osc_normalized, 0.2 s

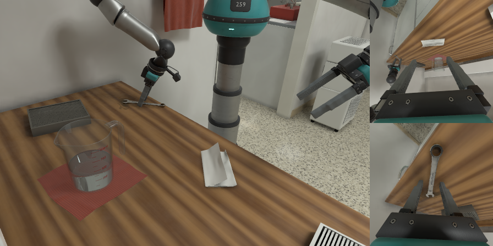R 95 -337 916, -7 -40 -91, 99 -14 -1, 44. L 452 140 1103, 1 -72 -69, 100 6 -4, 80. Camera 1064 -143 1390, -86 -2 -51, -4 100 3

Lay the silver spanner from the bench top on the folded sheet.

[0.001, 0.003, -0.006, 0.000, 0.000, 0.000, -0.09, 0.000, 0.000, 0.000, 0.000, 0.000, 0.000, -1.00]
